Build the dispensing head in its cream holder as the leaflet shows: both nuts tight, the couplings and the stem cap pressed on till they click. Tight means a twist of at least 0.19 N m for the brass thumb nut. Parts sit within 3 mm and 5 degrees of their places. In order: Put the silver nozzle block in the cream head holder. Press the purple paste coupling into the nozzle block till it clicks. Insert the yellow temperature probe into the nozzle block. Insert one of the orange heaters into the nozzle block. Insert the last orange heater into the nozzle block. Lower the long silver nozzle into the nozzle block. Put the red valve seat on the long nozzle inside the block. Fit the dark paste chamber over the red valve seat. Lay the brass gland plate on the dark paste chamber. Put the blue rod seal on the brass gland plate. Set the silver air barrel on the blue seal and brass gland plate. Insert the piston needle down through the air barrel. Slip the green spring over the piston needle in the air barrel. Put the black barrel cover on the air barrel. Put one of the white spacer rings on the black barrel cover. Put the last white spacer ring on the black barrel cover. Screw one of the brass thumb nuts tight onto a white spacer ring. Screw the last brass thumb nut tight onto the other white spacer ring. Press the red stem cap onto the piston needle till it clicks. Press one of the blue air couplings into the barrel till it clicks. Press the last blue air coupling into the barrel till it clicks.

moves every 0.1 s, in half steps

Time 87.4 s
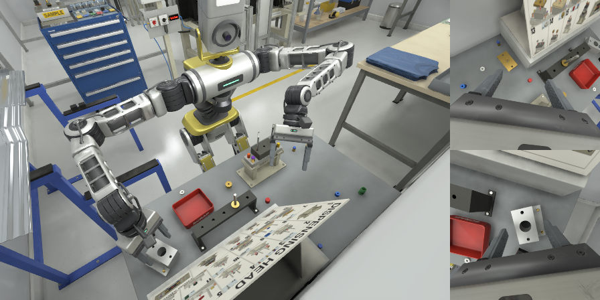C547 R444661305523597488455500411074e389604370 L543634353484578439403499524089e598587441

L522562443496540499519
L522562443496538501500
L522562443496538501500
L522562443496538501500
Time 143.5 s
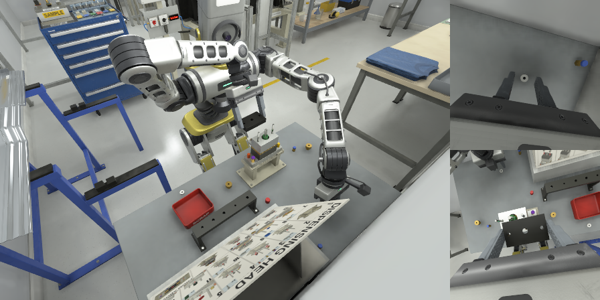C547 R517614389524591465418500443084e447549367 L580670337515597479418500443042e579603419

R531502492
R541504491
R544506492
R537506492
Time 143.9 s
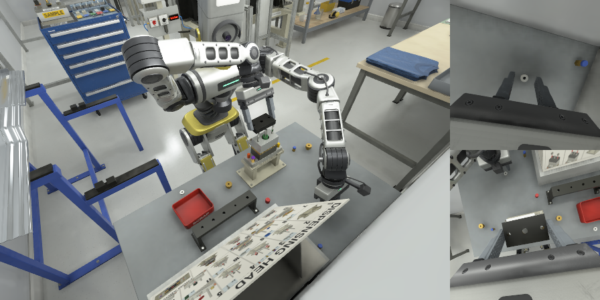C547 R526616388524591465418500443084e454549368 L580670337515597479418500443042e579603419

R530506495
R518506496
R510506499
R504508499500502500500
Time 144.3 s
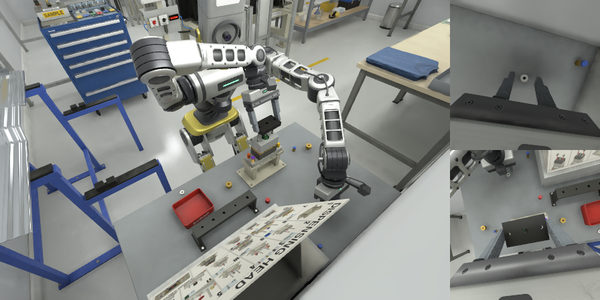C547 R530617387524591465418500443084e458550368 L580670337515597479418500443042e579603419

R500508500
R498510501
R498512501
R500512500
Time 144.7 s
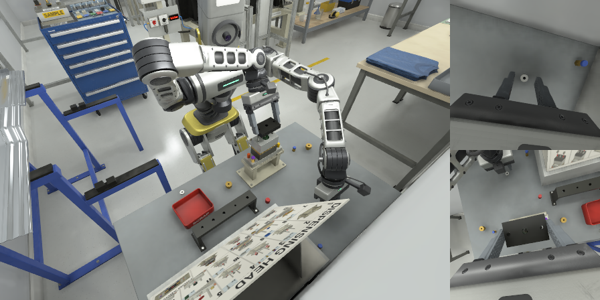C547 R529619387524591465417500444084e459551367 L580670337515597479418500443042e579603419

R500510500
R500506500
hold
hold
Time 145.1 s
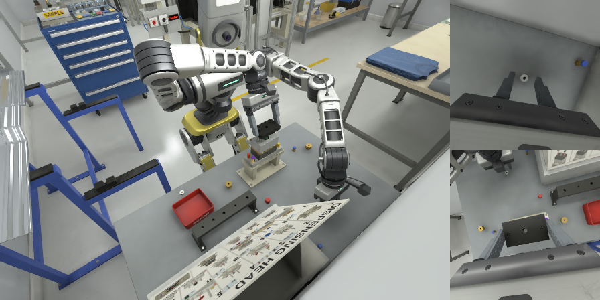C547 R530621387524591465417500444084e459551367 L580670337515597479418500443042e579603419

R501510502
R501520502
R500520500
R500512500
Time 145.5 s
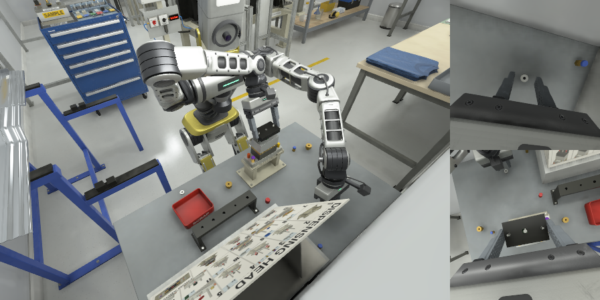C547 R530624387524591465417500444084e461552367 L580670337515597479418500443042e579603419

hold
R500506500
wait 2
R498500501
R498494501
